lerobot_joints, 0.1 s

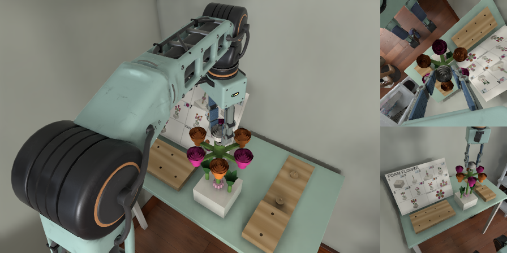R joints -9 11 -1 86 0 83 33, 476 65 345, 0 0 -100, 42 91 0, 47. Torso joints 230. Base. Camera 84 -157 842, 53 43 -73, 58 -81 -6
{"j1.pos": -8.8, "j2.pos": 10.5, "j3.pos": -0.6, "j4.pos": 86.3, "j5.pos": 0.2, "j6.pos": 83.3, "j7.pos": 33.2, "grip.pos": 34, "t1.pos": 229.7, "forward.pos": 0.0, "left.pos": 0.0, "turn_left.pos": 0.0}

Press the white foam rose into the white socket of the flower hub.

{"j1.pos": -8.8, "j2.pos": 10.5, "j3.pos": -0.6, "j4.pos": 87.2, "j5.pos": 0.2, "j6.pos": 82.4, "j7.pos": 33.2, "grip.pos": 27, "t1.pos": 229.7, "forward.pos": 0.1, "left.pos": 0.1, "turn_left.pos": 0.0}
